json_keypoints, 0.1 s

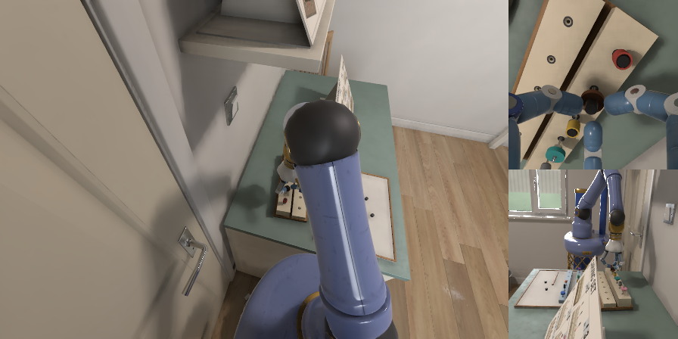R 459 174 93, 0 0 -100, -9 100 0, 23, tips 0 -19 132, 17 10 132, -17 10 132. Base. Camera 11 172 782, 57 17 -80, 28 -96 0
{"arm": {"points": [458.6, 174.6, 212.9, 460.7, 153.1, 92.9, 456.8, 195.7, 92.9], "thumb": [0.0, -19.0, 132.0], "index": [16.9, 9.7, 132.3], "middle": [-17.1, 9.8, 132.4]}, "base": [0.0, 0.0, 0.000]}

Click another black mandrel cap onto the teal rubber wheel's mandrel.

{"arm": {"points": [459.1, 159.3, 229.7, 461.2, 137.8, 109.7, 457.2, 180.3, 109.6], "index": [17.1, 9.8, 132.2], "middle": [-17.4, 9.9, 131.7]}}
